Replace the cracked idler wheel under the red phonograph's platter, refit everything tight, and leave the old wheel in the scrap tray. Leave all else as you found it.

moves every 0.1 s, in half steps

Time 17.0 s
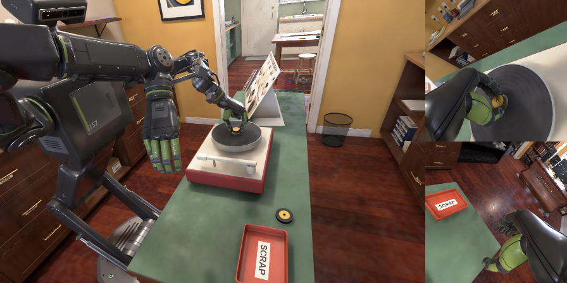C533 R471571352500600500511500401060t515509624i521584625m504584625r488585622l473583611e416503325 L513601431500600499400500492018t513471624i524437625m504437624r490458556l478458551e475552506

L496498497502488500500i496519492m501516493
Lt507465484i496521491m501516492r500499500
Lt507464483m500517492
Lt506466486i497520492m500515493
Lt503484495i499509497m500507497
L496496497t500501500i500499500m500499500r500501500
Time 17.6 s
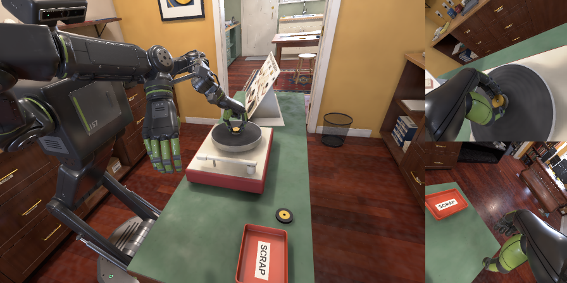C533 R471571352500600500511500401060t515509624i521584625m504584625r488585622l473583611e416503325 L513601431501600499401500489019t514471624i524437625m505437625r490457556l478458551e476552504

L496486497502504500500t500503500i500497500m500497500
L497470495502508500500t500504500i500496500m500496500
L496468497500530500500t501513500i500488500m501488500r500501502l500501502e492484521
L496482501500558502500t501517500i500484500m501483500r500501504l500501503e477490549
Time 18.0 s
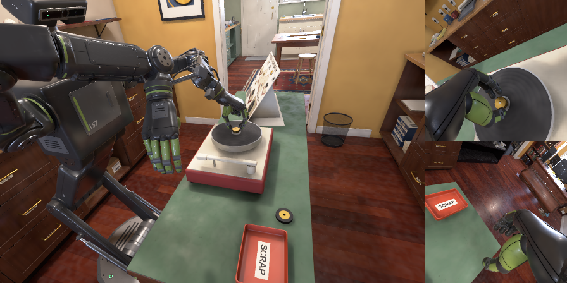C533 R471571351500600500511500401060t515509624i521584625m504584625r488585622l473583611e416503325 L513597430500600500400500500030t514476624i524431626m505431625r490458557l478459551e475550507

L498490502500580502500t501513500m501487500l501503504e469498557
Re500500500 L500494502500592500500r500501506l501501505e468502553
L500494502500580498500
L500496500498558498500r500500504l500500503
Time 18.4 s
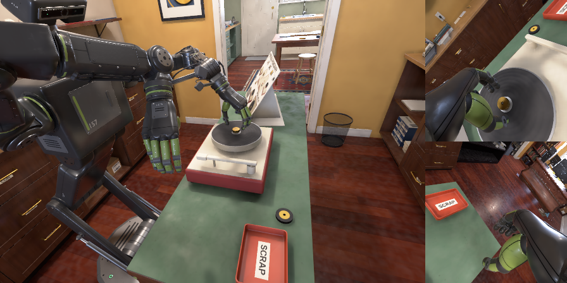C533 R471571352500600500511500401060t515509624i521584625m504584625r488585622l473583611e416503325 L513596431500600500418500558056t515489624i524418625m506418625r490460563l479461557e468549517

L498496498498532500500r500500502
L498498500500512500500r500500502l500500502
L498498500500502500500
hold
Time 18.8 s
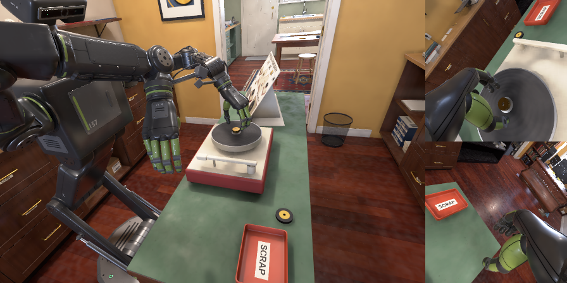C533 R471571352500600500511500401060t515509624i521584625m504584625r488585622l473583611e416503325 L513595430500600500428500570056t515489624i524418625m506418625r490460566l478461559e467550519

hold
Lt500501501i500498501m500501500
Lt500507501i498491501m499515493
Lt500515501i495483500m499529478
Lt500519499i494481498m500534462
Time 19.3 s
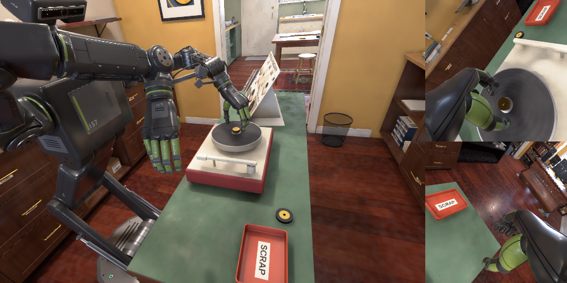C533 R471571352500600500511500401060t515509624i521584625m504584625r488585622l473583611e416503325 L513595430500600500428500569059t515493625i523412627m505427621r490460566l478461560e467550519

Lt500516498i493486497m501523462
Li496493498
Lm501503489
Lm500501494
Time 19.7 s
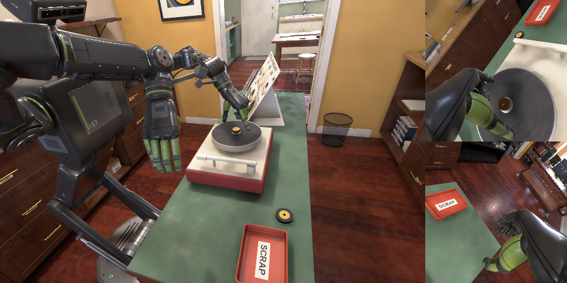C533 R471571352500600500511500401060t515509624i521584625m504584625r488585622l473583611e416503325 L513595430500600500428500569071t515512623i515394624m506457579r490460566l478461560e467550519

Lt500498501i500502501m500500495
L493504503t500490502i499510502
L488512508t500495502i500505502m500499498l501500499
L486520512t500494501i500504501l501500500
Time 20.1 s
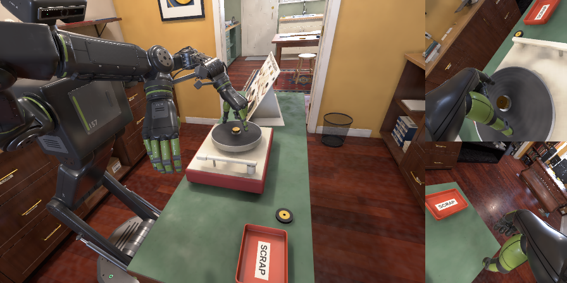C533 R471571352500600500511500401060t515509624i521584625m504584625r488585622l473583611e416503325 L512597431500600500428500569062t515506625i515402626m506457574r490460566l478461560e466550520

L485522514i500504500
L479518514i500504500m500500501
L475510516i500503500
L480500521
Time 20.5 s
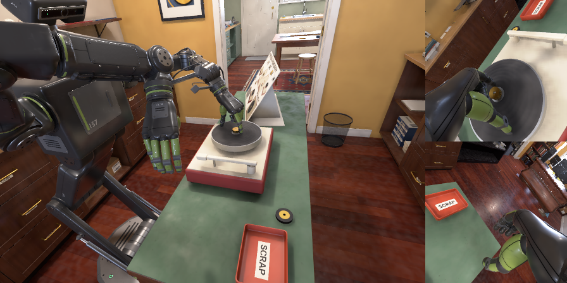C533 R471571352500600500511500401060t515509624i521584625m504584625r488585622l473583611e416503325 L508601435500600500428500569058t515503625i515405626m506456574r490460566l479461560e463552523

L490496531
L496496534t500503499i500503500
L496496532t500497501i499513502m500500498r500500499l500500499
R496498501 L487498526t500490502i500521503m500500497r500500497l500500497
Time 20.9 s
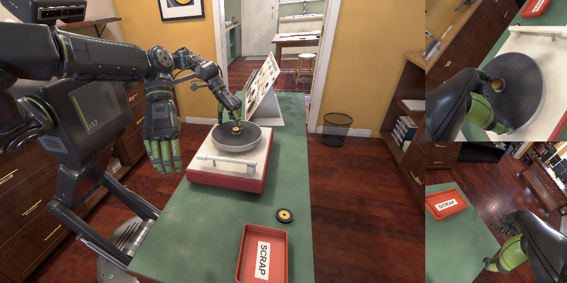C533 R471571351500600500511500401060t515509624i521584625m504584625r488585622l473583611e416503325 L508601441500600500428501569062t515504625i515397624m506456574r490460566l479461559e459552528

L476498518t500488502i501522503m500500497
L473500501t500490501i502518502m500500497r500500497l501500497
L481498484t500493500i501508500m500500497r500500497l501499498
L484500475t500508498i500488499m501500500r500500499l501500500
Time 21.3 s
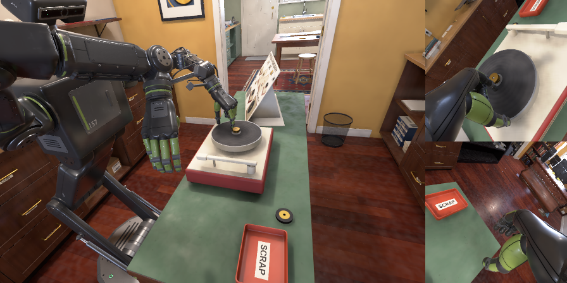C533 R471571352500600500511500401060t515509624i521584625m504584625r488585622l473583611e416503325 L504601442500600499428501569038t515491627i515420627m506456570r490460562l479460556e457552530

L487500473m500500504r500499503l500500502
L490498476t500509498
L499498475i500486498
L508498477i500484498r500500502l500500502
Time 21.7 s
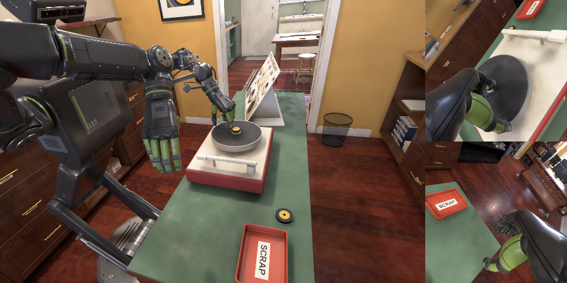C533 R471571352500600500511500401060t515509624i521584625m504584625r488585622l473583611e416503325 L501601437500600500428500569050t515500625i516415626m506456574r490459565l479460558e460552527

L517496485i499484498
L521496498i498487498r500501501
L518496512i498494498
L512496521i500503500
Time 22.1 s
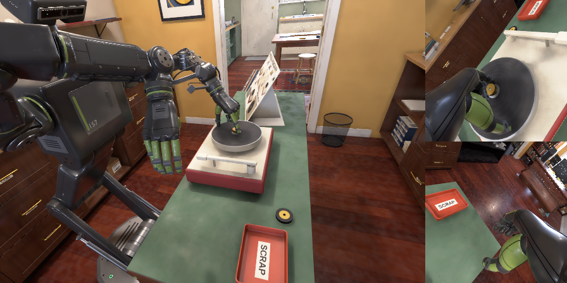C533 R471572351500600500511500401060t515509624i521584625m504584625r488585622l473583611e416503325 L506601436500600500428500569058t515500625i515398624m506456574r490460566l479460559e462552525

L507496526i500507501
L503496527i500510502l500501500
L497498526i499513503
L488498522i500516503
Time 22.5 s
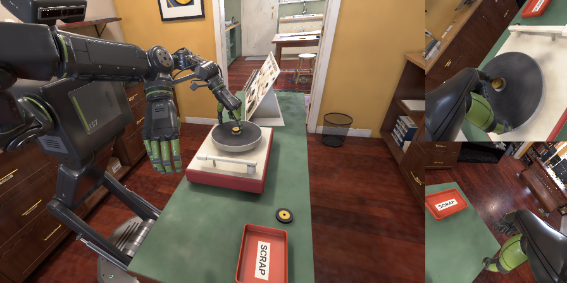C533 R471571351500600500511500401060t515509624i521584625m504584625r488585622l473583611e416503325 L508601441500600500428501569059t515501624i514396623m506456574r490460566l479461559e458552528

L479498516i501516503
L475500501i502515502
L479498482i502506501e510494492
L485498473i500496500
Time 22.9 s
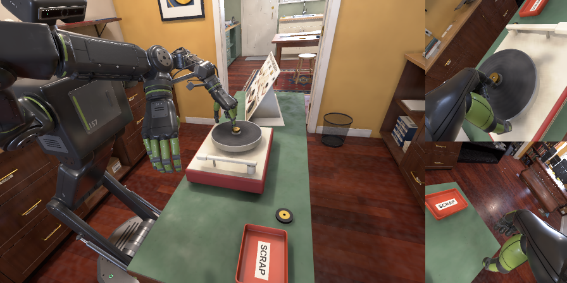C533 R471571352500600500511500401060t515509624i521584625m504584625r488585622l473583611e416503325 L504601442500600500428500569050t515501624i515415626m506456574r490460566l479461559e457552530

L485498473i500491500
L489498473i500487499
L497498473i501485498
L507498475i501483497
